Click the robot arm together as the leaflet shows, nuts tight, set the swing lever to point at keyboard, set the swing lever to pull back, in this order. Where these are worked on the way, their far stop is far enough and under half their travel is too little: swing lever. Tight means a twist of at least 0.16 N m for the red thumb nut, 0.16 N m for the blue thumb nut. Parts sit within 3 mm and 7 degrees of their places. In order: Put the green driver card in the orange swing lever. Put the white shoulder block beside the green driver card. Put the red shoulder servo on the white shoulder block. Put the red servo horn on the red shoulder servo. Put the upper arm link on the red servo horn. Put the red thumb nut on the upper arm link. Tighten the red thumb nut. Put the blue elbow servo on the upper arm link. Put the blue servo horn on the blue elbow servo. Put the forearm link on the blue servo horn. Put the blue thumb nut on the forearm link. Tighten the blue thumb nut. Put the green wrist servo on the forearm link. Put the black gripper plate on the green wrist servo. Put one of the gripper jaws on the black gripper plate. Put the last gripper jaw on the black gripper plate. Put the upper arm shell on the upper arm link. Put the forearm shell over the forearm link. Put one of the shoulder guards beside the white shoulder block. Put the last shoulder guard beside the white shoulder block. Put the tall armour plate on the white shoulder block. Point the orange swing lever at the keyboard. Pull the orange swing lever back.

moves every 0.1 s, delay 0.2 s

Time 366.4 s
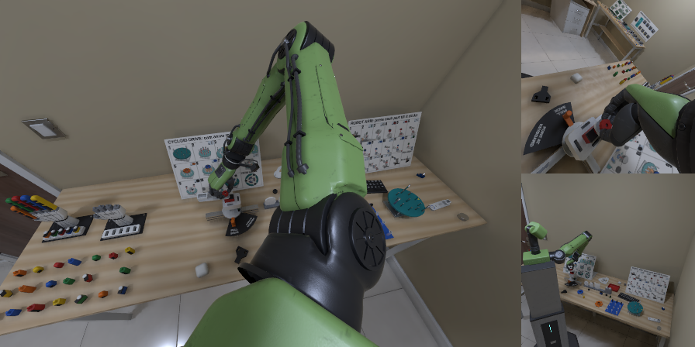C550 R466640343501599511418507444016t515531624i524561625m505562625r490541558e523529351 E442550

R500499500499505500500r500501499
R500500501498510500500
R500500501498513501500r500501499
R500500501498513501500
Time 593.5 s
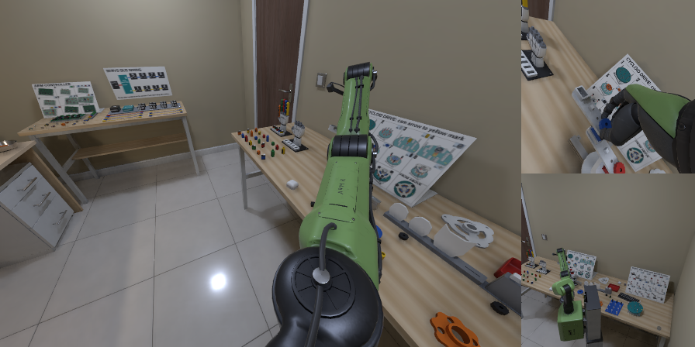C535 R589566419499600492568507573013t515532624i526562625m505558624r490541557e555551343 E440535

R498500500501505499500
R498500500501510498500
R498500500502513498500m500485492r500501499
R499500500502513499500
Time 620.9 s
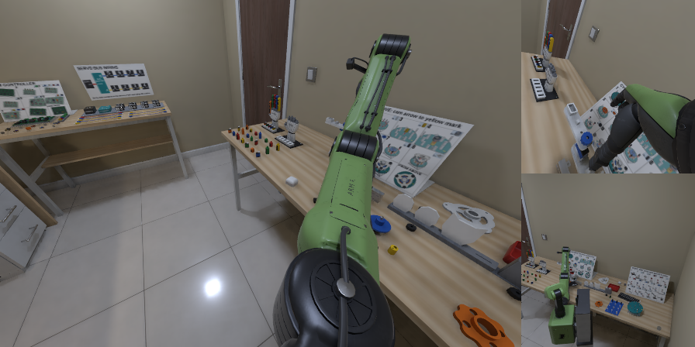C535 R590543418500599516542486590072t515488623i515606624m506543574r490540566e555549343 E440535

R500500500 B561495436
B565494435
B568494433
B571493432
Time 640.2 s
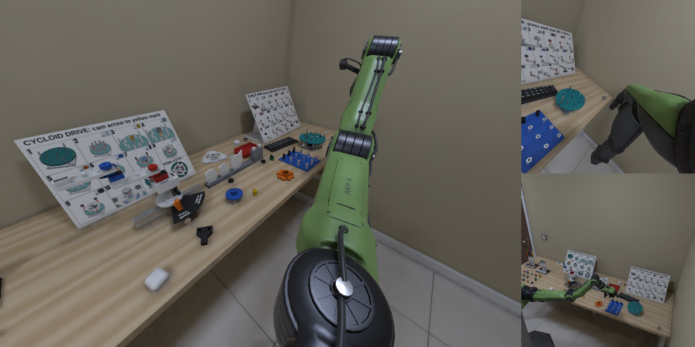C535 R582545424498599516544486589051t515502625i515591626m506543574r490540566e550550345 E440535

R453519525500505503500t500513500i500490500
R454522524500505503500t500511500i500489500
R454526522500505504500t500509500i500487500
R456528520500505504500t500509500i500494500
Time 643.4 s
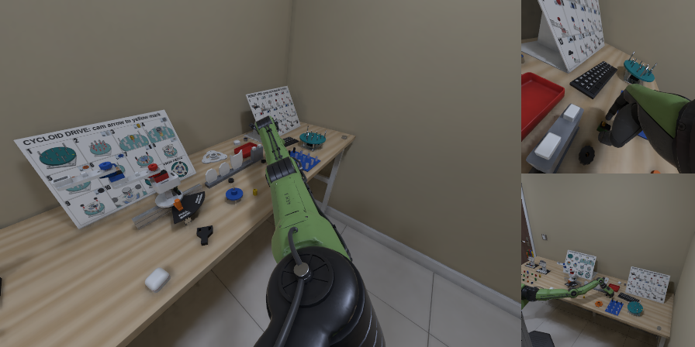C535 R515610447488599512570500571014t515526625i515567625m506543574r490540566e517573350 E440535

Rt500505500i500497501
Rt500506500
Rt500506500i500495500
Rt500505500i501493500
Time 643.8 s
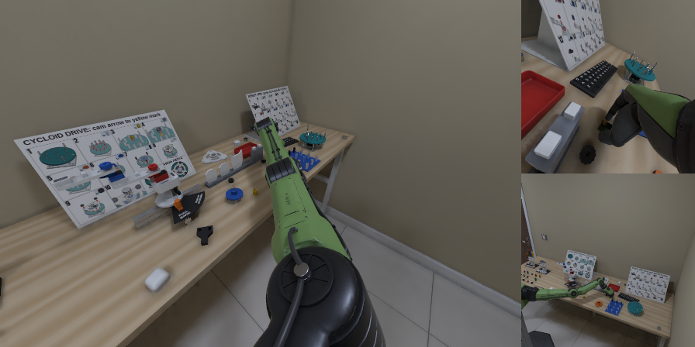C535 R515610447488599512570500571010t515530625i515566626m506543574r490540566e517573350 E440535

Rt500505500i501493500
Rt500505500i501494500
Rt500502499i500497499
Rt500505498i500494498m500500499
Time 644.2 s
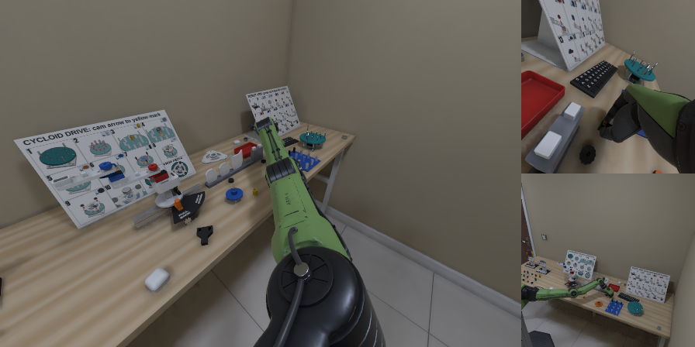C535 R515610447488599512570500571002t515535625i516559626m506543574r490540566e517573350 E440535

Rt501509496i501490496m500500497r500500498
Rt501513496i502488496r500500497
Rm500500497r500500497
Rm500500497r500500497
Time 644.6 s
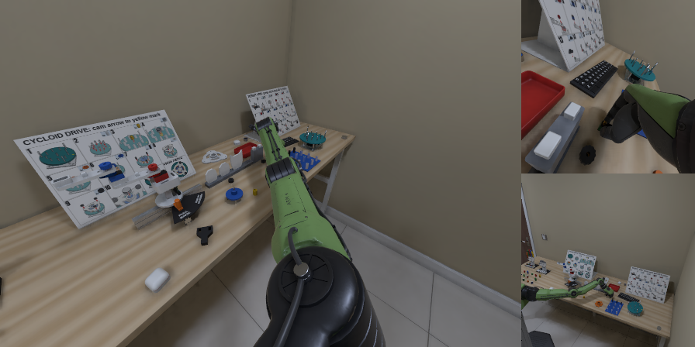C535 R515610447488599512570500571000t515535624i516558625m506543572r490540564e517573350 E440535

Rm500500497r500500497
Rt501511497m500500497
Rm500500497r500501497
R500498499
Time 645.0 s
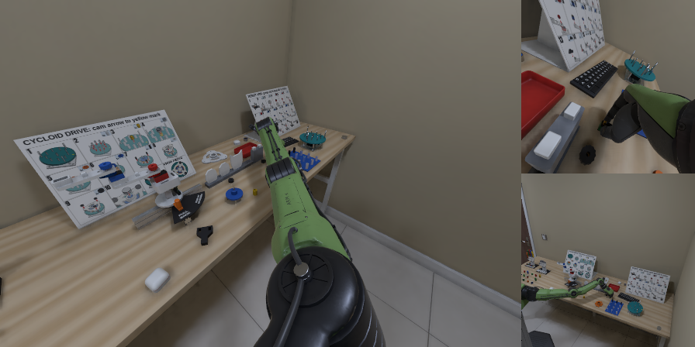C535 R515610447488599512570500571000t515536624i516558626m506544568r490540560e517573350 E440535

R500490500m500500497r500501497
R500479500501500501500
R500464500503500502500m500500497r500501498
R499454500504500504500
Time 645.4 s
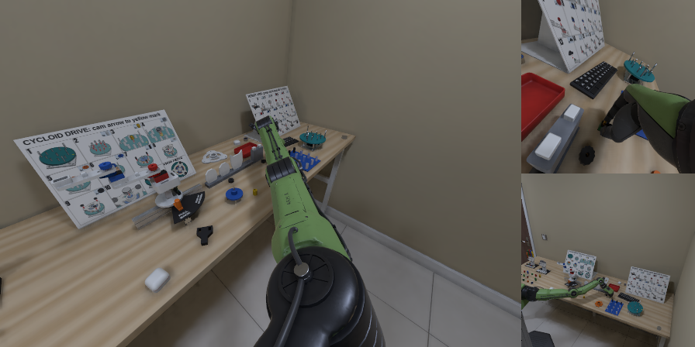C535 R515606447487598513570500572000t515536624i516558626m506544565r490542557e518572350 E440535

R498449499504499505500m500501498r500501499
R494450498504498505500
R480462496502494505500
R463475494500491505500
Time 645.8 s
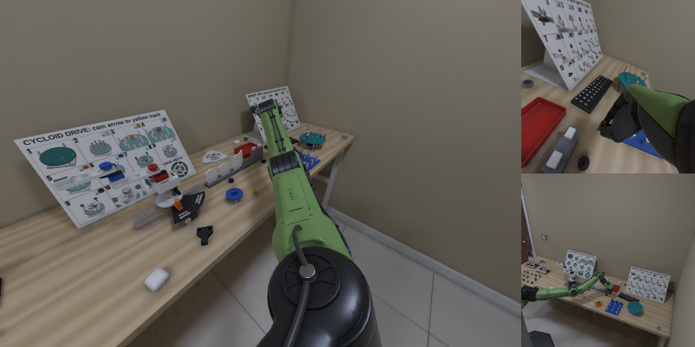C535 R514586447481596518569500573001t515536624i516558626m506545563r490543555e519566351 E440535

R451486492498489504500
R449491491497488503500
R449490490497487503500
R450488489498487503500
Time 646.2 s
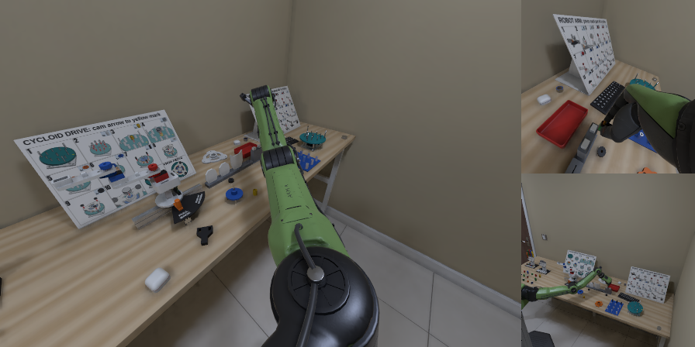C535 R496578443473595513557505582001t515536624i516558626m506545562r490543555e511563351 E440535

R450486487499488503500
R451484486499488503500
R453482485499487502500
R455480483499487502500
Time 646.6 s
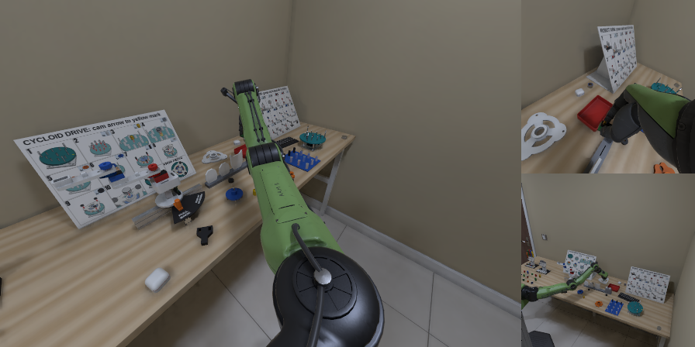C535 R475573438467594505541509591001t515536624i516558626m506545562r490543555e501560350 E440535

R455479482500487502500
R456478481500487502500
R460478481501488502500t502511496
R466479483501490502500
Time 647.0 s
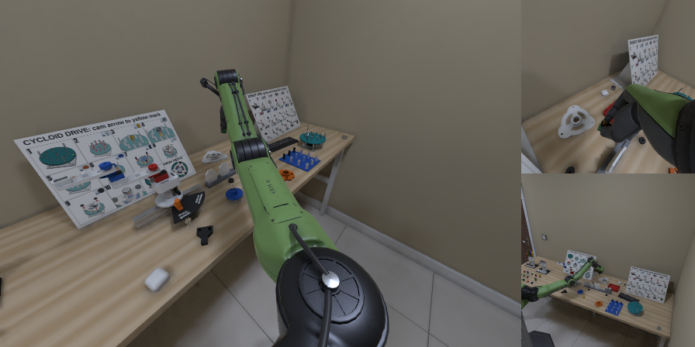C535 R456564430465594498523511597001t515536624i516558626m506545562r490543555e491554347 E440535

R479487489501494501500
hold
hold
hold
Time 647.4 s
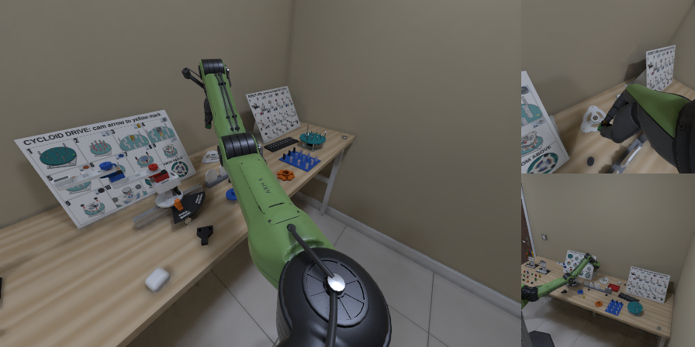C535 R447559425464593496514509599001t515536624i516558626m506545562r490543555e487552346 E440535

hold
R500499500
R500497500
R500491500e500490500
R500483500e500482500
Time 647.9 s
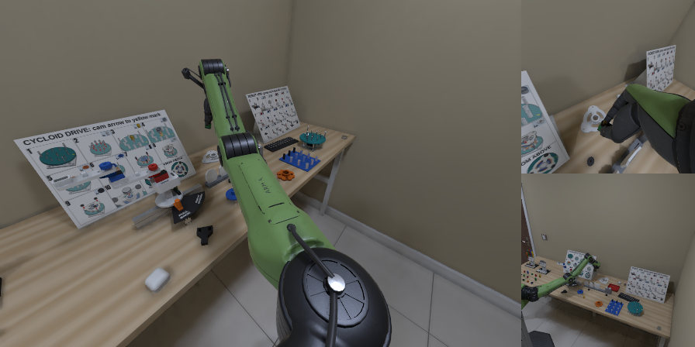C535 R447559425464593496514510599001t515536624i516558626m506545562r490543555e487551346 E440535

R500478500e500477500
R500483500e500482500
R500490500
hold
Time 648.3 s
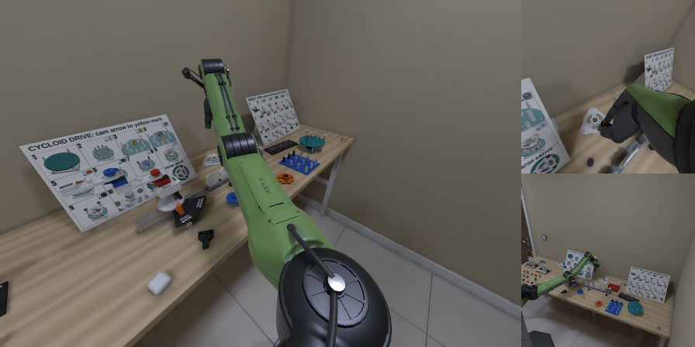C535 R447559425464593496514510599001t515536624i516558626m506545562r490543555e487551346 E440535

hold
hold
hold
hold
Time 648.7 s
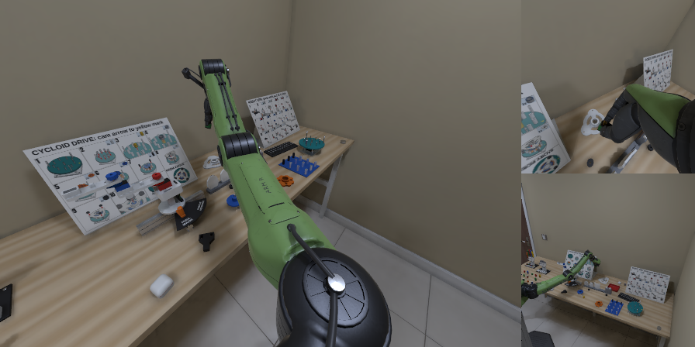C535 R447559425464593496514510599001t515536624i516558626m506545562r490543555e487551346 E440535

B495500499
B482500496
B466500493
B453500490
B445501488
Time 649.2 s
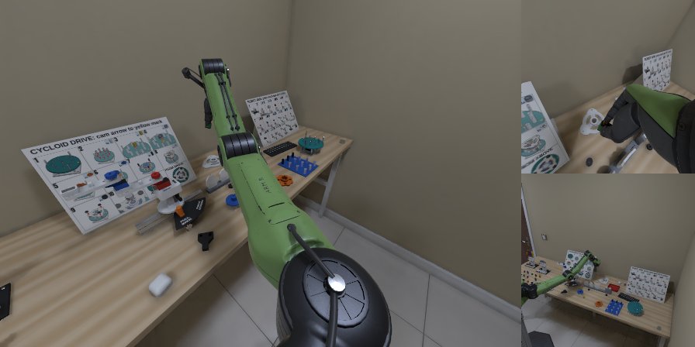C535 R447559425464593496514510599001t515536624i516558626m506545562r490543555e490551344 E440535

B442501487
B445501489
B453500492
B465500494
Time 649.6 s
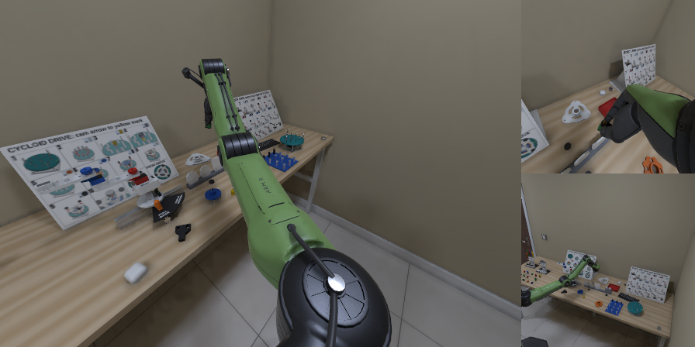C535 R447559425463593496514510599001t515536624i516558626m506545562r490543555e489551344 E440535

B481500496
B494500503
B501500517
B501500535
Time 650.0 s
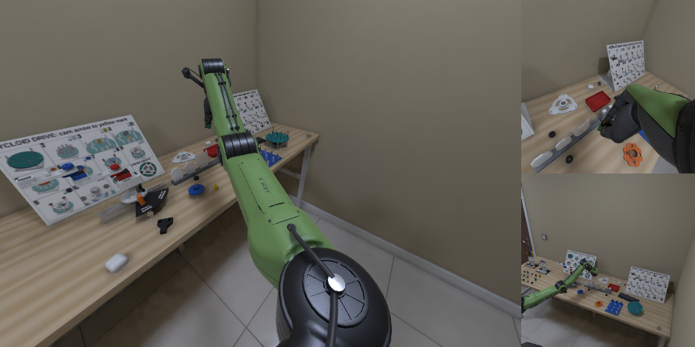C535 R447558425463593496514510599001t515536624i516558626m506545562r490543555e485551346 E440535

R497499498 B500500551
B500500563
R498500498 B500500569
B500500571
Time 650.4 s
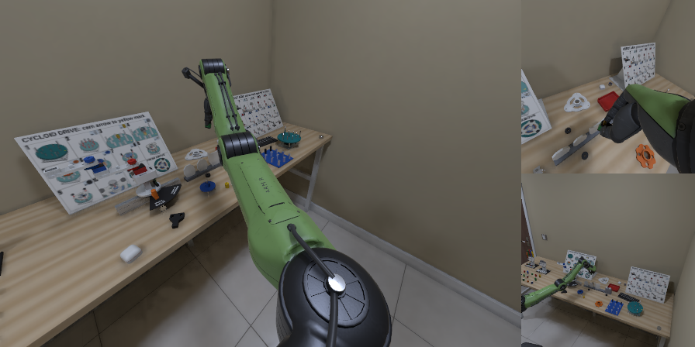C535 R446559425463593496514510599001t515536624i516558626m506545562r490543555e483551345 E440535

R499500500 B500500567
R501499500500499500500 B500500559
R501499500 B500500545
R502499500500500500500 B500500528
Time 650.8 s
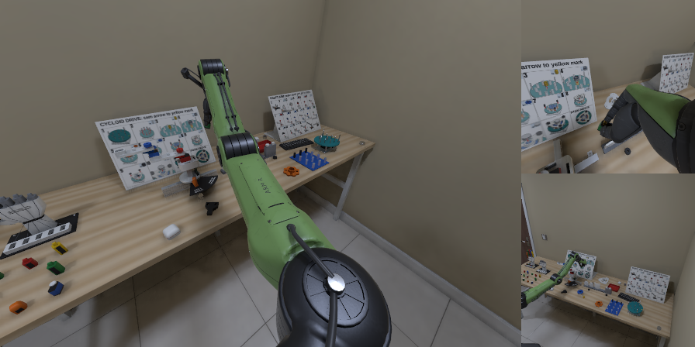C535 R446559425463593496514510599001t515536624i516558626m506545562r490543555e484551345 E440535

R502499501 B500500511
R503499501
hold
hold
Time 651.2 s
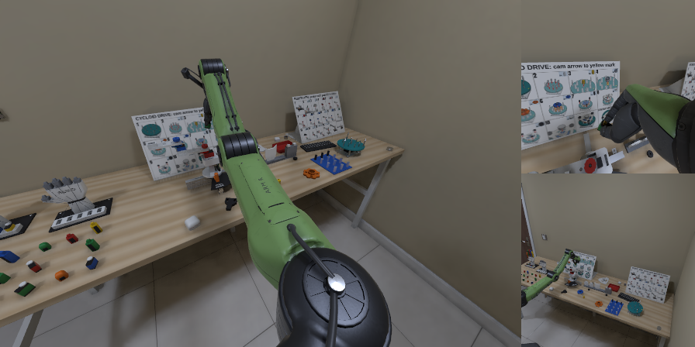C535 R447559425464593496513510599001t515536624i516558626m506545562r490543555e487551346 E440535

R499500500
hold
hold
hold
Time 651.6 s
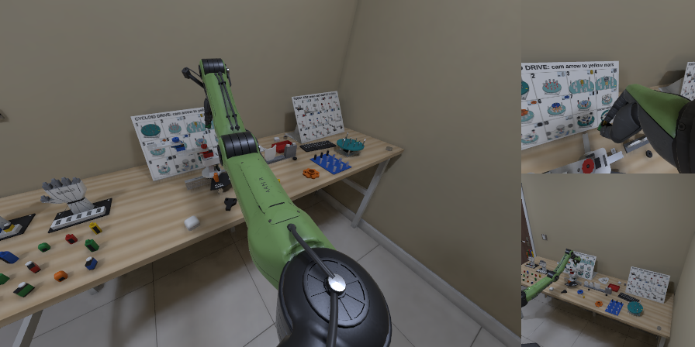C535 R447559425464593496513510599001t515536624i516558626m506545562r490543555e487551345 E440535

hold
E503500
E521500
E551500
E584500
E606500
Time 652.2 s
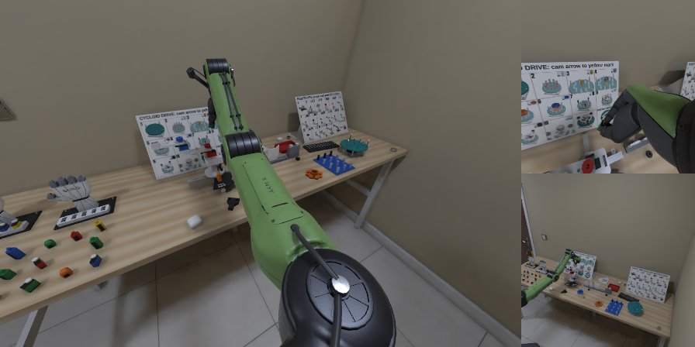C535 R461559429463593498520510597001t515536624i516558626m506545562r490543555e495551346 E444535

E610500
E593500
E560500
hold
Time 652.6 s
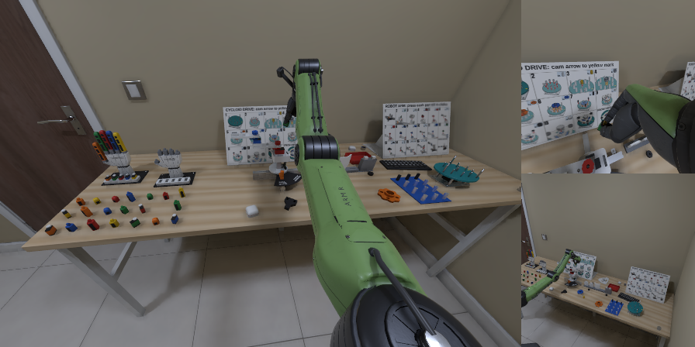C535 R549559427466593514559510580001t515536624i516558626m506545562r490543555e546551338 E469535

hold
hold
hold
hold
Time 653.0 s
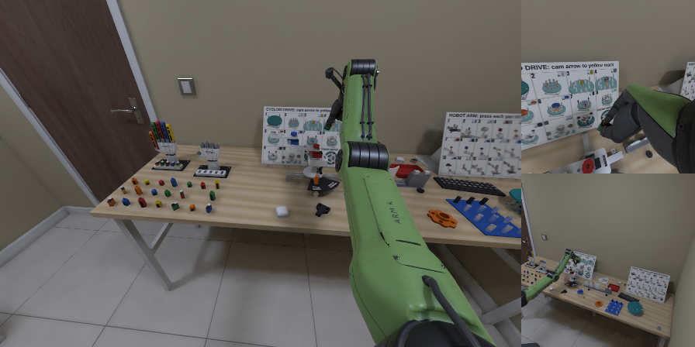C535 R570559421468593517567510573001t515536624i516558626m506545562r490543555e557551332 E475535

hold
hold
R500498500
R500495500e500496500
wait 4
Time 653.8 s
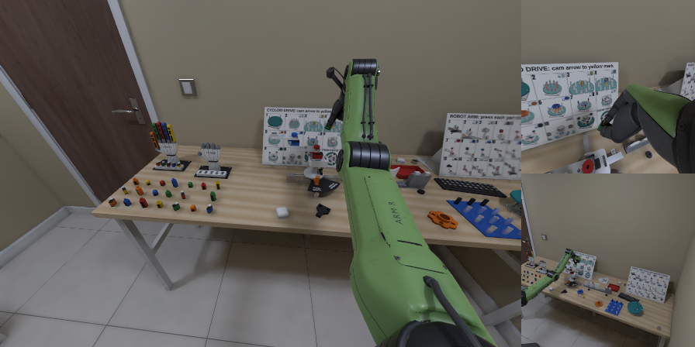C535 R570559421468593517567510573001t515536624i516558626m506545562r490543555e557551333 E475535

hold
R497498500500499500500
R482497501500495498500
R465496502500490495500
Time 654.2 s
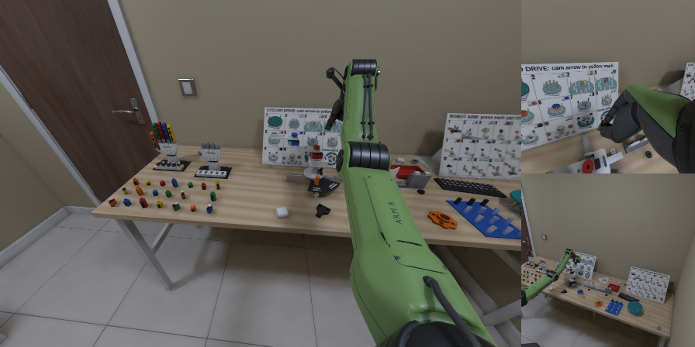C535 R570559421468593517567510573001t515536624i516558626m506545562r490543555e557551332 E475535

R450496503500485493500
R444495502500483493500
R442495499501482493500
R442494497501482493500
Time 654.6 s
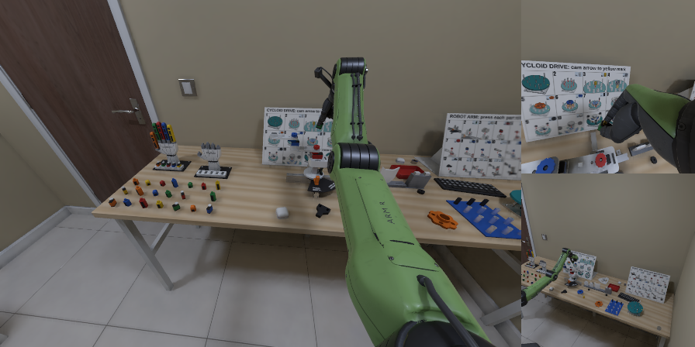C535 R555557421472595513555505583001t515536624i516558626m506545562r490543555e548553334 E475535

R442495495501482493500
R442495494501482494500
R446497492501484494500
R454498492501486495500
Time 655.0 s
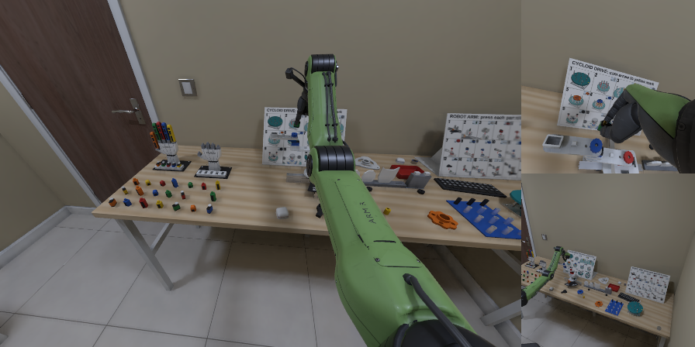C535 R531555419479597508532499595001t515536624i516558626m506545562r490543555e536555335 E475535

R469504494501490496500t503511497i502488496
R483509497500495497500
R493509499500498499500
hold
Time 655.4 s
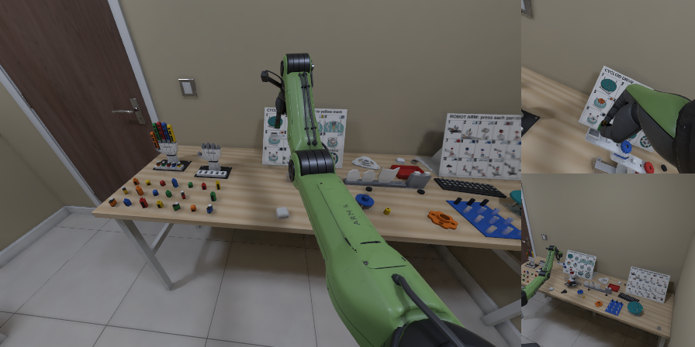C535 R515556416485599506514496599001t516536624i517558626m506545562r490543555e529559335 E475535

hold
hold
R499502501
R498504501500499500500
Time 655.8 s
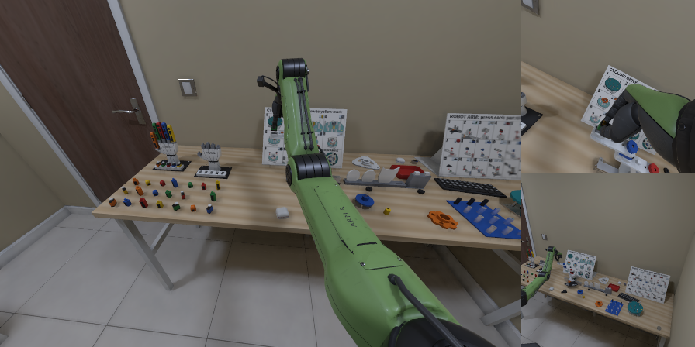C535 R514558416485599506514496599001t517535624i517558626m506545562r490543555e529559335 E475535

hold
R499501500
R500500500500500500500
hold
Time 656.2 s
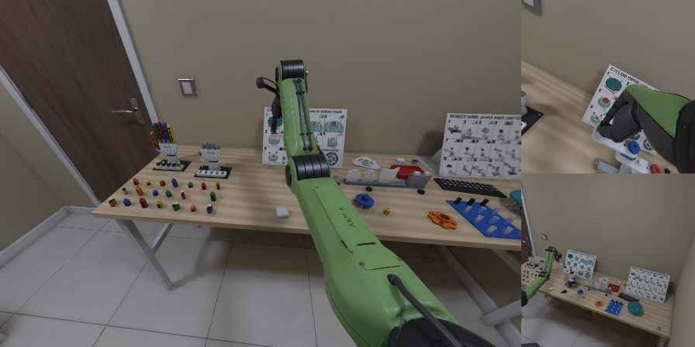C535 R514559417486599506513496599001t517535624i517558626m506545562r490543555e528560335 E475535

hold
hold
R500500499
R501501499501500499500
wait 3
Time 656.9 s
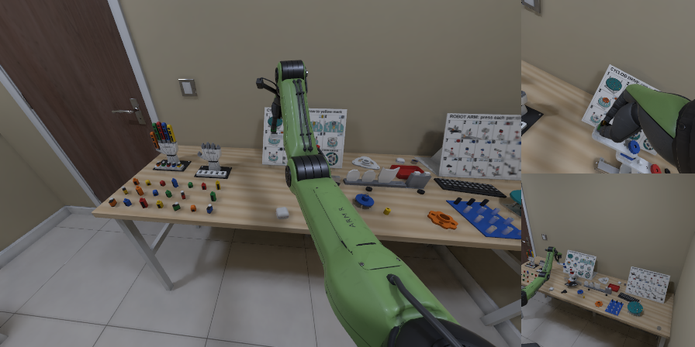C535 R514559416486599507513495599001t517535624i517558626m506545562r490543555e529561335 E475535

R500496501499499500500t501511497
R501494502
R501494502499499500500
hold
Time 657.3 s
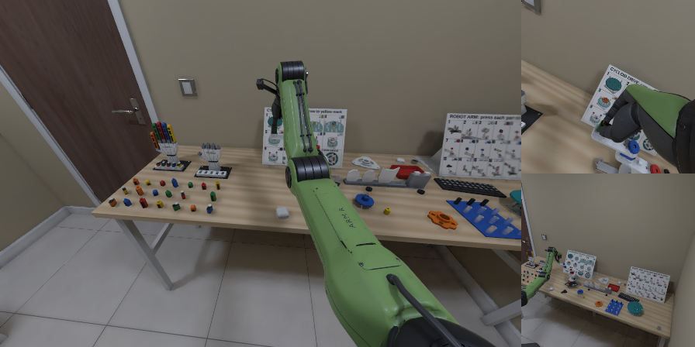C535 R514559417486599506512496599001t516535625i517558626m506545562r490543555e528559335 E475535

hold
hold
hold
hold
R500501500
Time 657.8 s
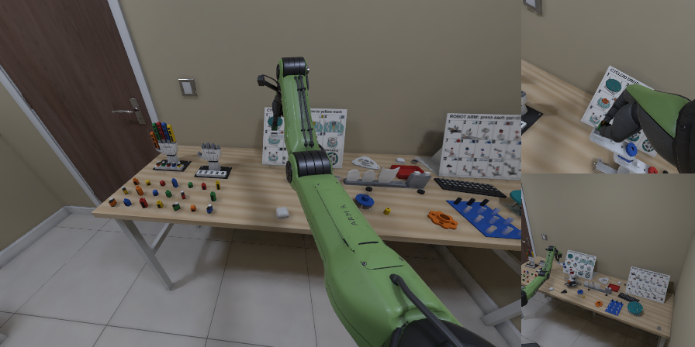C535 R514558417486599505512496599001t516535625i517558626m506545562r490543555e529558335 E475535

hold
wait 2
R500502500
R500507500e500507500
R500512500e500512500
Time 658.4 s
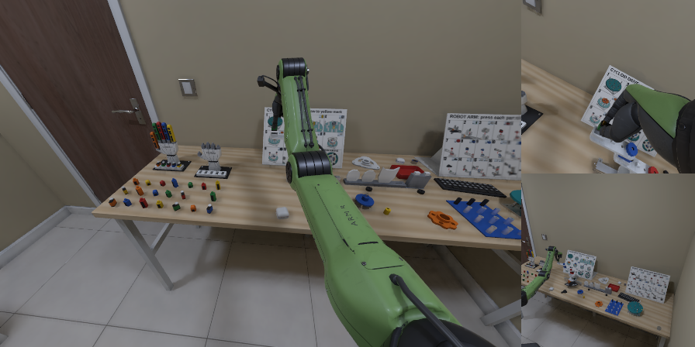C535 R514558417486599505512496599001t516535625i517558626m506545562r490543555e529558335 E475535

R500511500
hold
R500501499
R500500499
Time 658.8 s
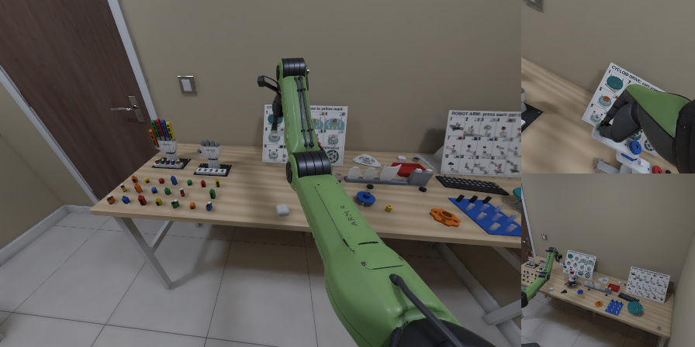C535 R514559417486599505512496599001t516535625i517558626m506545562r490543555e529558334 E475535

hold
hold
R500500500e500501500
R500504500
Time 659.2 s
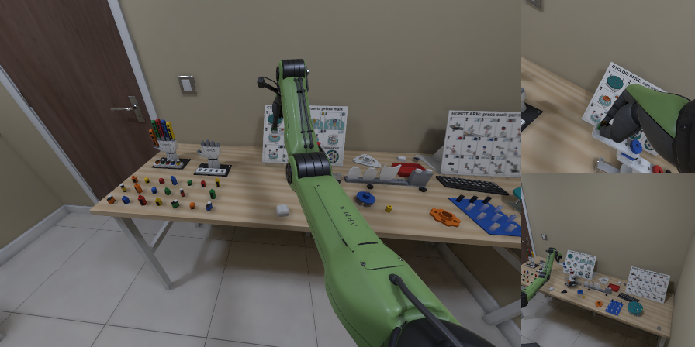C535 R514559417487599505512496599001t516535625i517558626m506545562r490543555e529559335 E475535

R500510500e500510500
R500511500
R500507500
hold
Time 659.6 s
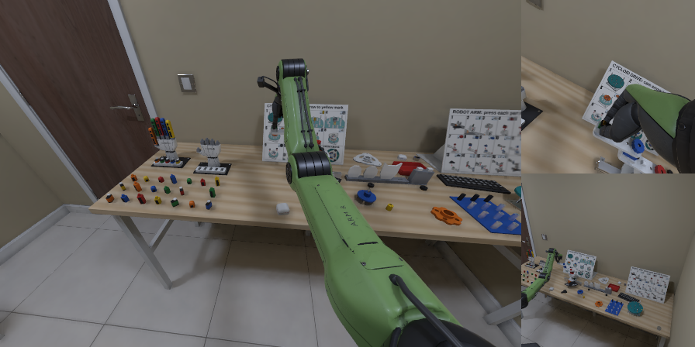C535 R514558417486599506512496599001t517536625i517558626m506545562r490543555e529558335 E475535

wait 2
R501504500
R501500500
R501498501t500511496e500496500
R501498501
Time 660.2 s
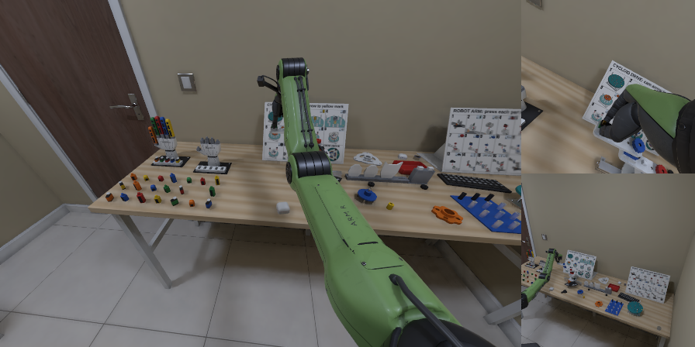C535 R514557417486599506512496599001t517536625i517558626m506545562r490543555e529558335 E475535

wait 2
Rt500513496i501486495
Rt501519493i502481492
Ri503480492
Rt502520493
hold
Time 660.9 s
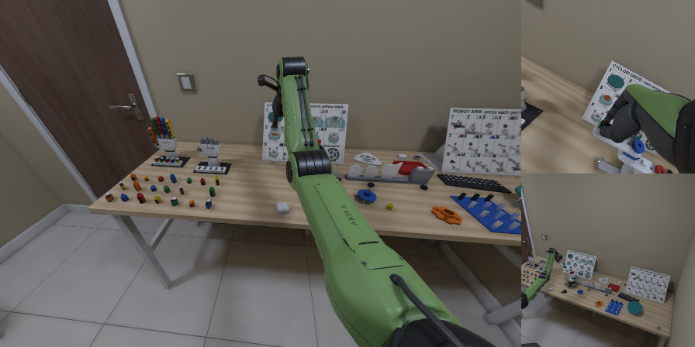C535 R514557417486599505512496599000t516536624i516557625m506545562r490543555e529557335 E475535

hold
hold
Rt499520492i498480491
R499501500
